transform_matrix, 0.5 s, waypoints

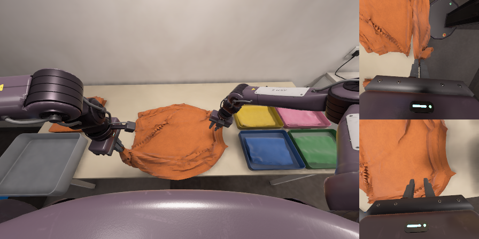R 521 -208 141, 1 21 -98, -31 -93 -20, 24. L 316 210 345, 0 0 -100, -100 6 0, 3. Base. Head 0 55. Camera 132 -16 792, 57 1 -82, 0 -100 -1
right matrix: 0.950 -0.313 0.012 0.521 -0.309 -0.928 0.208 -0.208 -0.055 -0.201 -0.978 0.141; gripper: 0.024
left matrix: -0.058 -0.998 0.001 0.316 -0.998 0.058 0.004 0.210 -0.004 -0.001 -1.000 0.345; gripper: 0.003
base: 0.000 0.000 0.000
head: 0.000 0.961

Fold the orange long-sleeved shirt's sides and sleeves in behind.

right matrix: 0.949 -0.314 0.010 0.520 -0.309 -0.928 0.210 -0.208 -0.057 -0.203 -0.978 0.142
left matrix: -0.057 -0.998 -0.002 0.314 -0.998 0.057 0.001 0.211 -0.001 0.002 -1.000 0.345; gripper: 0.000
